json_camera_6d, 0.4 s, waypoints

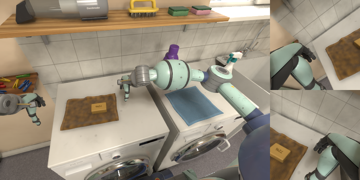R -57 14 679, -23 72 66, -26 -70 67, 70, tips 15 4 124, 21 89 126, 4 89 126, -13 90 122. L -402 97 557, -4 70 71, 30 69 -66, 80, tips 15 1 125, 21 -95 126, 4 -95 125, -12 -95 122. Camera 652, 4 -71 -71
{"right": {"position": [-0.057, 0.014, 0.679], "rotation": [-0.939, 0.016, -0.342, -0.256, -0.695, 0.671], "gripper": 0.070, "thumb": [0.015, 0.004, 0.124], "index": [0.021, 0.089, 0.126], "middle": [0.004, 0.089, 0.126], "ring": [-0.013, 0.090, 0.122]}, "left": {"position": [-0.402, 0.097, 0.557], "rotation": [0.953, -0.188, 0.239, 0.301, 0.688, -0.660], "gripper": 0.080, "thumb": [0.015, 0.001, 0.125], "index": [0.021, -0.095, 0.126], "middle": [0.004, -0.095, 0.125], "ring": [-0.012, -0.095, 0.122]}}

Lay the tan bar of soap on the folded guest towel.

{"done": true}
